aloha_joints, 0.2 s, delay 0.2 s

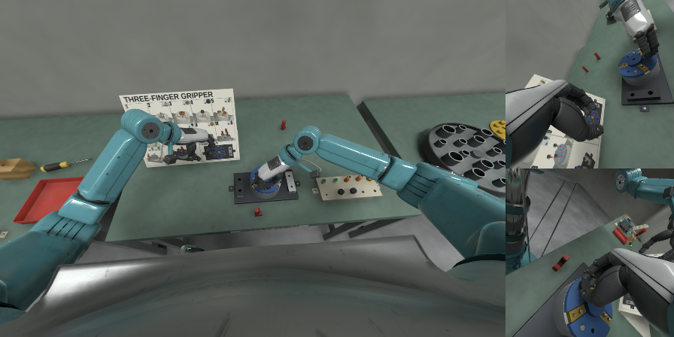R joints 45 36 -66 99 80 -63 -50, 364 -82 103, -1 -1 -100, -14 99 -1, 13, tips 14 33 123, 24 63 125, 6 60 125. L joints 31 29 -31 104 50 -75 -12, 466 139 171, 0 0 -100, -64 76 0, 30, tips 15 -24 124, 24 -70 125, 6 -69 125. Torso joints 458. Base. Camera 96 -5 650, 53 -4 -85, -8 -100 0
[0.539, 0.509, -0.547, 1.818, 0.864, -1.314, -0.215, 0.32, 0.015, -0.024, 0.124, 0.024, -0.070, 0.125, 0.006, -0.069, 0.125, 0.782, 0.626, -1.157, 1.721, 1.393, -1.101, -0.871, 0.14, 0.014, 0.033, 0.123, 0.024, 0.063, 0.125, 0.006, 0.060, 0.125, 0.458, 0.000, 0.000, 0.000]

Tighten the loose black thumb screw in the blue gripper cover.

[0.539, 0.510, -0.547, 1.816, 0.864, -1.312, -0.216, 0.32, 0.015, -0.024, 0.124, 0.024, -0.070, 0.125, 0.006, -0.070, 0.125, 0.445, 0.633, -0.963, 2.050, 0.543, -1.100, 0.270, 0.00, 0.018, 0.043, 0.121, 0.023, 0.057, 0.123, 0.006, 0.056, 0.123, 0.458, 0.000, 0.000, 0.000]
